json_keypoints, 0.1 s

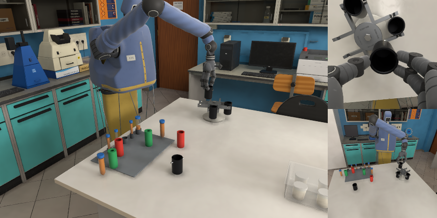R 649 241 1149, 0 -2 -100, 17 -98 2, 43, tips 0 -32 176, 15 34 178, -15 32 177. Base. Camera 1724 -1063 1666, -71 59 -38, 65 76 -2
{"arm": {"points": [648.4, 243.2, 1269.1, 643.4, 271.7, 1148.4, 654.3, 209.6, 1149.8], "thumb": [0.0, -32.4, 175.6], "index": [15.2, 34.3, 177.8], "middle": [-15.2, 31.9, 177.3]}, "base": [0.0, 0.0, 0.000]}

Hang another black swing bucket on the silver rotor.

{"arm": {"points": [628.9, 306.4, 1264.1, 620.5, 327.3, 1143.7, 639.3, 282.8, 1144.4], "thumb": [0.0, -8.8, 167.7], "index": [15.2, 13.8, 172.6], "middle": [-15.2, 13.7, 172.5]}, "base": [0.0, 0.0, 0.001]}
